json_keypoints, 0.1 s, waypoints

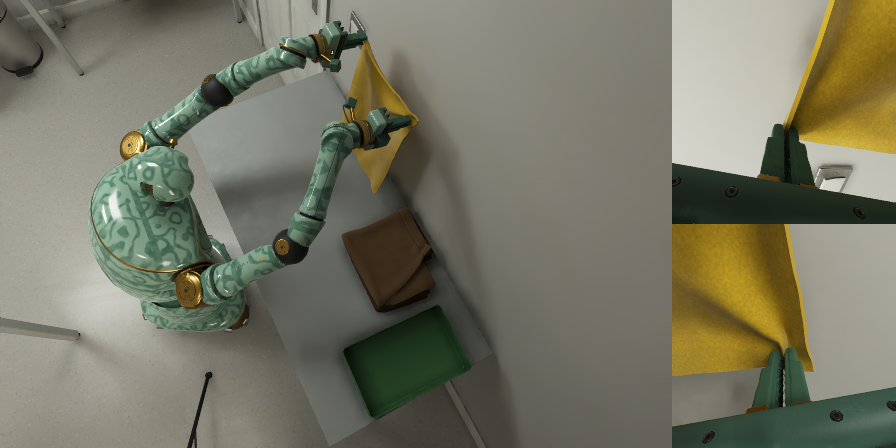R 806 -130 1276, 98 -1 -22, 22 1 98, 5. L 810 129 1310, 98 1 -21, -21 1 -98, 3. Base. Camera 312 -571 2224, 20 26 -94, 89 -45 6
{"right": {"points": [689.3, -128.2, 1302.0, 803.8, -129.9, 1264.1, 809.1, -129.7, 1288.1]}, "left": {"points": [692.6, 128.5, 1335.2, 807.6, 129.6, 1299.2, 812.3, 129.4, 1321.4]}, "base": [0.0, 0.0, 0.000]}

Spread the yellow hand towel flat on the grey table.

{"right": {"points": [702.5, -129.2, 1284.2, 818.7, -130.7, 1251.8, 822.9, -130.6, 1276.4]}, "left": {"points": [706.9, 128.1, 1327.0, 821.3, 129.2, 1289.3, 826.0, 129.0, 1309.4]}, "base": [-0.2, 0.0, 0.000]}
